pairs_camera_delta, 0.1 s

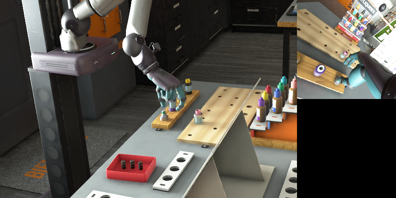R 76 20 1668, 8 91 41, 88 13 -47, 43, tips 15 18 124, 24 76 125, 6 76 125, -10 41 63, -22 39 57. Base. Camera 733, -8 -92 -38

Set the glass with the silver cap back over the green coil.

position x=+55 y=-9 z=-21 rotation rx=-0.9 ry=-10.6 rz=-4.3 grip=+2 thumb thumb_x=+0 thumb_y=-1 thumb_z=+0 index index_x=+0 index_y=+1 index_z=+0 middle middle_x=+0 middle_y=+0 middle_z=+0 ring ring_x=+0 ring_y=+0 ring_z=+2 little little_x=+1 little_y=+0 little_z=+2 | base forward=+0 left=+0 turn_left=+0.0
